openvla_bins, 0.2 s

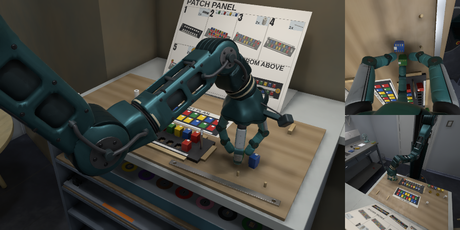R 149 82 706, 0 86 51, -96 14 -23, 30, tips 0 -24 152, 22 13 152, -18 10 151. Base. Camera 464, 0 -86 -51

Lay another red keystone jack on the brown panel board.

128 128 128 128 128 128 58 128 128 128 127 127 129 127 129 128 128 128 128
